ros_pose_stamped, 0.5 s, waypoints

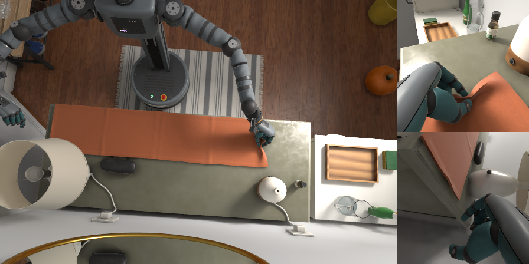R 545 -473 77, 65 -16 -74, 25 97 0, 31, tips 15 15 125, 15 78 125, 6 44 74, -10 40 66, -22 39 59. L 553 607 13, 58 -7 -81, -7 -100 3, 0, tips 17 -38 123, 16 -56 124, 7 -45 63, -10 -42 56, -22 -42 51. Camera 697 312 1259, -14 1 -99, -7 100 2
right_pose: {position: {x: 0.5446, y: -0.4735, z: 0.0769}, orientation: {x: 0.117, y: 0.926, z: -0.043, w: 0.356}}
right_gripper: {position: 0.0312}
right_thumb: {thumb_x: 0.0151, thumb_y: 0.0147, thumb_z: 0.1245}
right_index: {index_x: 0.0154, index_y: 0.0781, index_z: 0.1254}
right_middle: {middle_x: 0.0063, middle_y: 0.0437, middle_z: 0.0740}
right_ring: {ring_x: -0.0098, ring_y: 0.0401, ring_z: 0.0658}
right_little: {little_x: -0.0218, little_y: 0.0394, little_z: 0.0591}
left_pose: {position: {x: 0.5533, y: 0.6067, z: 0.0130}, orientation: {x: 0.952, y: -0.031, z: 0.304, w: 0.026}}
left_gripper: {position: 0.0000}
left_thumb: {thumb_x: 0.0166, thumb_y: -0.0381, thumb_z: 0.1227}
left_index: {index_x: 0.0163, index_y: -0.0565, index_z: 0.1241}
left_middle: {middle_x: 0.0067, middle_y: -0.0449, middle_z: 0.0625}
left_ring: {ring_x: -0.0105, ring_y: -0.0424, ring_z: 0.0560}
left_little: {little_x: -0.0220, little_y: -0.0418, little_z: 0.0510}

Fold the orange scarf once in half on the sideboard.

right_pose: {position: {x: 0.5446, y: -0.4741, z: 0.0768}, orientation: {x: 0.117, y: 0.927, z: -0.043, w: 0.353}}
right_gripper: {position: 0.0315}
right_thumb: {thumb_x: 0.0153, thumb_y: 0.0145, thumb_z: 0.1245}
right_index: {index_x: 0.0154, index_y: 0.0783, index_z: 0.1254}
right_middle: {middle_x: 0.0062, middle_y: 0.0439, middle_z: 0.0732}
right_ring: {ring_x: -0.0099, ring_y: 0.0402, ring_z: 0.0657}
right_little: {little_x: -0.0214, little_y: 0.0396, little_z: 0.0587}
left_pose: {position: {x: 0.5543, y: 0.6056, z: 0.0320}, orientation: {x: 0.952, y: -0.031, z: 0.304, w: 0.026}}
left_gripper: {position: 0.0004}
left_thumb: {thumb_x: 0.0165, thumb_y: -0.0470, thumb_z: 0.1198}
left_index: {index_x: 0.0174, index_y: -0.0472, index_z: 0.1211}
left_middle: {middle_x: 0.0067, middle_y: -0.0444, middle_z: 0.0630}
left_ring: {ring_x: -0.0107, ring_y: -0.0426, ring_z: 0.0557}
left_little: {little_x: -0.0216, little_y: -0.0417, little_z: 0.0512}
